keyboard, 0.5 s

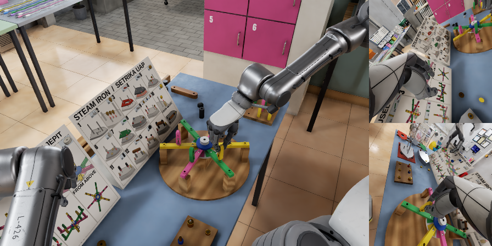R 100 645 629, -4 100 -2, -89 -5 -46, 0, tips 17 40 134, 18 61 135, 7 48 68, -11 47 61. L -288 560 405, 0 100 0, 7 0 -100, 32, tips 15 -27 134, 25 -75 135, 7 -75 135, -11 -44 71. Base. Camera 804, -1 66 76, 100 2 0

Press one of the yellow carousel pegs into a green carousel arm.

R> f4 L> x1
